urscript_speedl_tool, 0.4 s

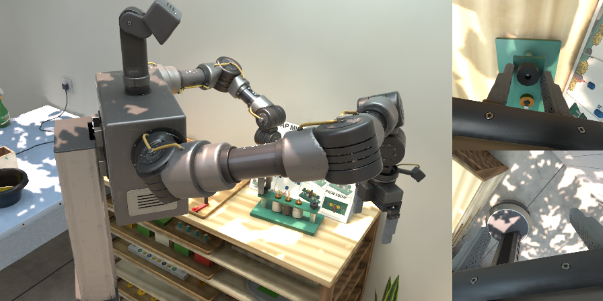R 354 656 868, 0 100 0, 30 0 -95, 110. L 158 926 1431, 0 100 0, 63 0 77, 38. Base. Camera 1029, 1 47 88, 100 -2 0

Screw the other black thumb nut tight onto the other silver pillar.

speedl(in_tool([0.000, 0.000, 0.000, 0.00, 0.00, 0.00]), a=5) # right
rq_move(0) # right
speedl(in_tool([0.001, -0.001, 0.003, 0.00, -0.01, -2.00]), a=5) # left
rq_move(167) # left
set_base([0.000, 0.000, 0.000])
